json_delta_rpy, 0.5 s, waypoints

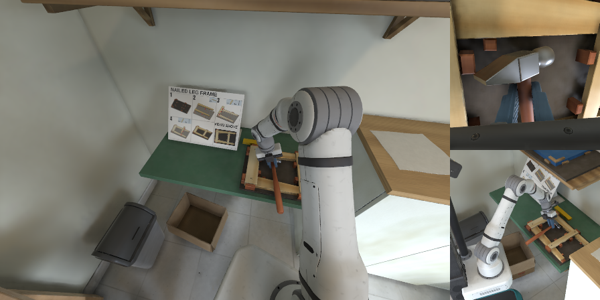R 545 225 862, 14 -37 -92, 39 -83 39, 16. Base. Head 29 47. Camera -6 191 1507, 60 33 -73, 49 -87 0

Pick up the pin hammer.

{"arm": {"position": {"x": 3.3, "y": -15.6, "z": 25.5}, "rotation": {"roll": 21.4, "pitch": 5.8, "yaw": -0.5}, "grip": 0.00}, "head": {"pan": 0.1, "tilt": 0.0}}
